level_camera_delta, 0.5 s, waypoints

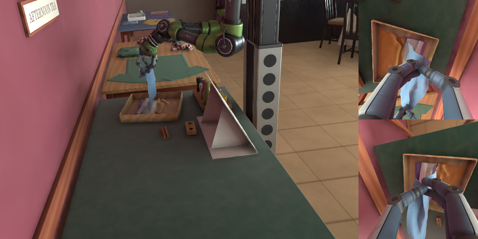R -218 514 1834, -24 97 1, 97 24 8, 0, tips 0 9 139, 12 15 144, -12 14 144. L -206 493 1642, -23 97 0, -97 -23 -9, 0, tips 0 8 142, 12 4 145, -12 -2 143. Base. Camera 743, -3 42 90, 100 7 0

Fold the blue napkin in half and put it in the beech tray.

R504509495500506500501t500506496i500493497m500493497 L505510492500500500501t500490495i500510495m500505498 B500500500
